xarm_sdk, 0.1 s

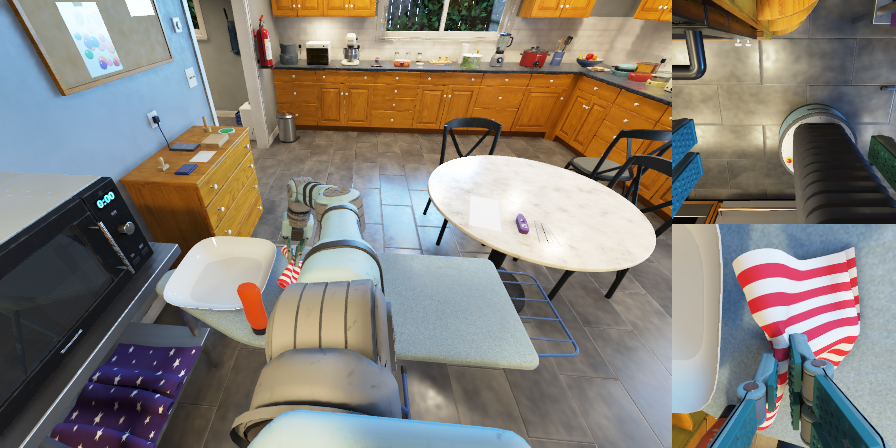R 204 -668 986, 16 11 -98, -97 -18 -18, 7. L 552 212 1132, 0 0 -100, 0 -100 0, 120. Camera 27 -86 1592, 7 -78 -62, -100 -8 0
right.set_servo_cartesian([203.7, -668.2, 985.5, -169.7, 4.5, -78.8])
right.set_gripper_position(48)
left.set_servo_cartesian([551.6, 211.6, 1131.9, -179.9, 0.0, 0.0])
left.set_gripper_position(850)

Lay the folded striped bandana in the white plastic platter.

right.set_servo_cartesian([255.6, -666.6, 991.7, -168.1, 1.9, -84.7])
right.set_gripper_position(36)
left.set_servo_cartesian([551.8, 211.6, 1131.7, -180.0, 0.0, 0.0])
